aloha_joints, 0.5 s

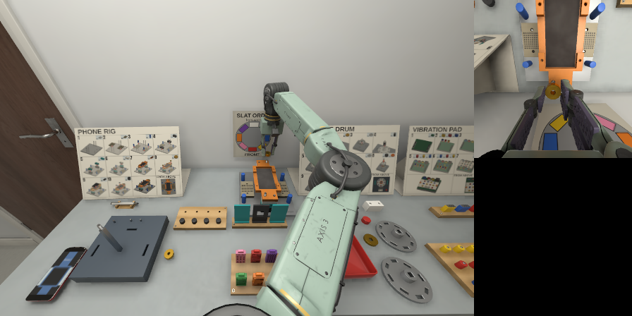R joints 43 103 -82 60 -83 103 -161, 847 -137 158, 0 0 -100, 1 100 0, 27. Torso joints 612. Base. Head 0 36. Camera 244 0 558, 81 0 -59, 0 -100 0
[0.754, 1.794, -1.424, 1.045, -1.447, 1.806, -2.813, 0.22, 0.612, 0.000, 0.000, 0.000, 0.001, 0.628]

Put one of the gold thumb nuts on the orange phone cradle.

[0.761, 1.779, -1.429, 1.064, -1.453, 1.792, -2.839, 0.16, 0.612, 0.000, 0.000, 0.000, 0.002, 0.629]
